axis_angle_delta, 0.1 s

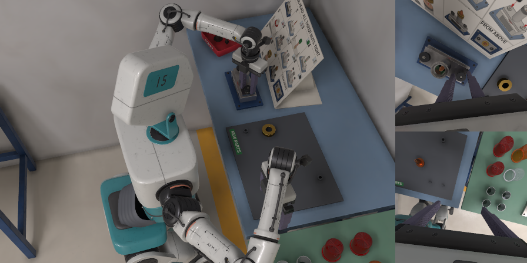R 320 -300 172, 0 0 -100, 0 -100 0, 128. L 467 253 68, 0 0 -100, 51 -86 0, 36. Base. Camera -43 -844 1425, 15 57 -81, 95 -32 -4

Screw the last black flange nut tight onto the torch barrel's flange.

right position: 0.0 0.0 0.0
left rotation: 0.00 0.00 1.00 27.5
base: 0.0 0.0 0.0
